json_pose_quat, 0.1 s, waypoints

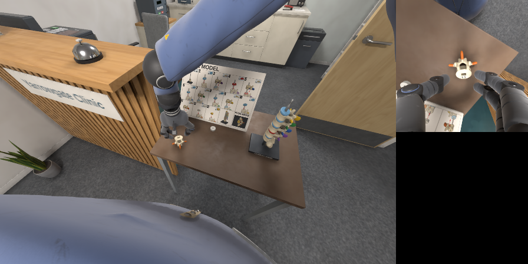R 446 292 66, 15 8 -99, -48 88 0, 53, tips 0 -38 176, 15 37 178, -15 37 178. Base. Camera 124 32 575, 57 27 -78, 43 -90 0
{"arm": {"position": [0.446, 0.292, 0.066], "rotation": [0.084, -0.245, 0.966, 0.019], "gripper": 0.053, "thumb": [0.000, -0.038, 0.176], "index": [0.015, 0.037, 0.178], "middle": [-0.015, 0.037, 0.178]}, "base": [0.000, 0.000, 0.000]}

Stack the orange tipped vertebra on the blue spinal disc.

{"arm": {"position": [0.446, 0.292, 0.041], "gripper": 0.051, "thumb": [0.000, -0.037, 0.176], "index": [0.015, 0.036, 0.178], "middle": [-0.015, 0.036, 0.178]}, "base": [0.000, 0.000, 0.001]}
